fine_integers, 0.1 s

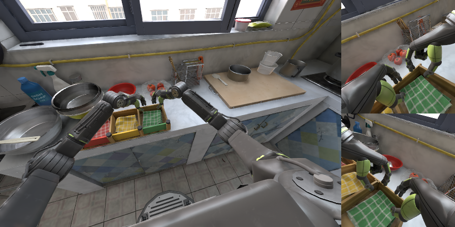R 624 -68 105, 4 35 -94, 95 28 14, 34, tips 15 23 124, 23 71 125, 6 71 125, -10 41 66, -21 39 59. L 626 15 104, 3 -32 -95, -95 28 -13, 30, tips 15 -24 124, 24 -70 125, 7 -70 125, -10 -40 66, -22 -39 60. Base. Head -15 48. Camera 100 -21 599, 64 -17 -74, -26 -97 0
62416,-6792,10540,-17235,-23631,-4632,3363,1473,2261,12417,2345,7108,12533,630,7140,12513,-1015,4064,6577,-2125,3936,5931,62567,1486,10433,17386,-23772,4248,3014,1535,-2449,12386,2387,-6972,12536,660,-6953,12517,-998,-4023,6611,-2160,-3930,5970,0,0,0,-2621,8373

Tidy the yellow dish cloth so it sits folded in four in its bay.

62561,-7025,11312,-17208,-23551,-4567,3529,1487,2159,12416,2345,7183,12532,627,7213,12512,-1017,4063,6586,-2076,3937,5927,62638,1687,11407,17375,-23780,4245,3530,1534,-2166,12387,2385,-7153,12531,668,-7245,12516,-1005,-4019,6546,-2114,-3966,5911,-1,-26,-1,-2642,8367
